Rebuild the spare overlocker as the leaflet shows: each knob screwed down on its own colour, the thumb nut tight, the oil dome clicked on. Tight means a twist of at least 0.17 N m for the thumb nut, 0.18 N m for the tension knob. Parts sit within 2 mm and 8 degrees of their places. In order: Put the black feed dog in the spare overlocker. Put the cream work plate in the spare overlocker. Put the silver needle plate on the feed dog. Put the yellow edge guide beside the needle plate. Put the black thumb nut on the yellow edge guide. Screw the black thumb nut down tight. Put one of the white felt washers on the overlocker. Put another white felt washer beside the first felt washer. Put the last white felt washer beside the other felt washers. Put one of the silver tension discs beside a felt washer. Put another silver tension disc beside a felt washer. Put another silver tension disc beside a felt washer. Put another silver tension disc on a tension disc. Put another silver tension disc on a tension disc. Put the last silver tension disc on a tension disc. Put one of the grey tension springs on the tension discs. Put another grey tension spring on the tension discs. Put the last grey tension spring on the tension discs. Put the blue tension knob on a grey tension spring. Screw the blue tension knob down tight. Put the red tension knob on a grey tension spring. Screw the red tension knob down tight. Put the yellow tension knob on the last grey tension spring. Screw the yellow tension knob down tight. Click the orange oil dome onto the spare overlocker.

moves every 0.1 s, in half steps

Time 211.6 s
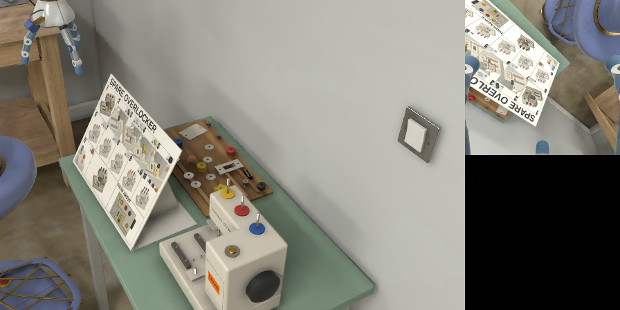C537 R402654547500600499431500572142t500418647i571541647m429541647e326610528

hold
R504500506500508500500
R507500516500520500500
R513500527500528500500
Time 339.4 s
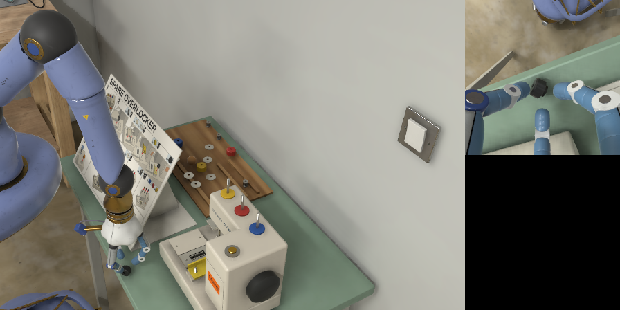C537 R446747469499600500538501593032t500475647i520512647m479512646e423607474

Ri503502501
R502502502
R504510502502500504500
R506518500506500508500
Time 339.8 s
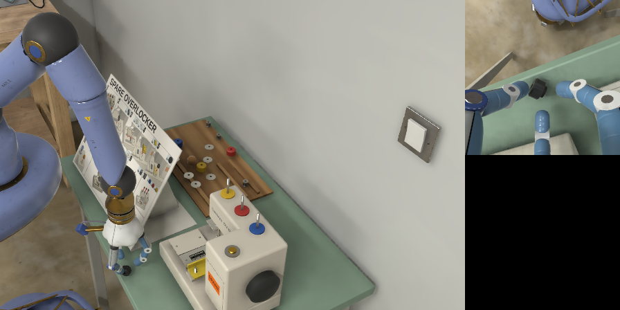C537 R446748470497600501538501593035t500474646i522513647m478513647e424608474

R506518500504500506500
R504514500
R502504506
R504496510
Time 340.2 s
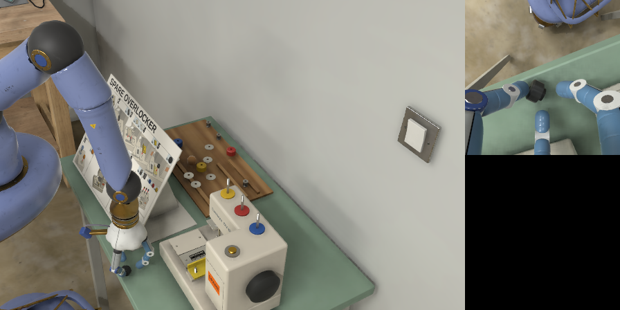C537 R447750471495600502538500593035t500474646i522513647m478513647e426611472

R506492512
R506492512
R506494512
R506496512
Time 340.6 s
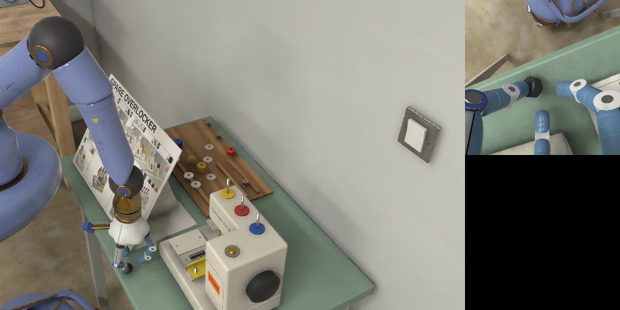C537 R448749473495600502538500593035t500474646i522513647m478513647e426609474

R506496512
R506496512
R506496512
R506498512
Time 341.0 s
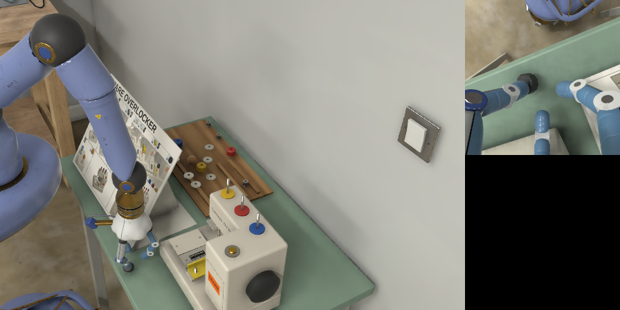C537 R450748476495600502538500593035t500474646i522513647m478513647e426609476

hold
hold
hold
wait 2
R498500500
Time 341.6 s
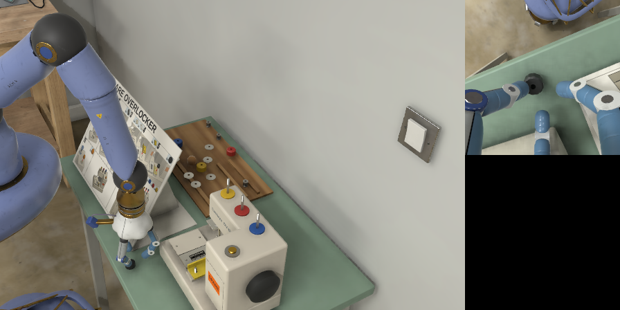C537 R450748476495600502538500593035t500474646i522513647m478513647e427609477

hold
hold
hold
R492500490500500498500
R487502481498500496500
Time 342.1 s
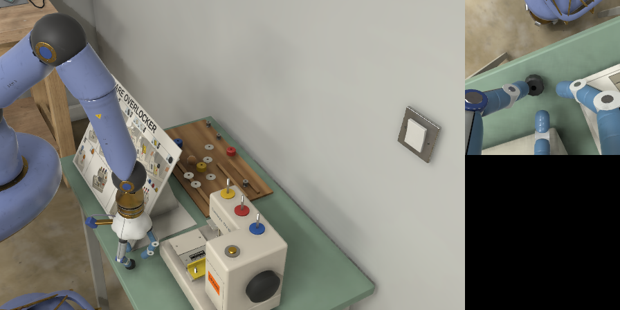C537 R449748476496600502538500593035t500474646i522513647m478513647e426609476

R489508486
R496514496
R500514498
R500510500
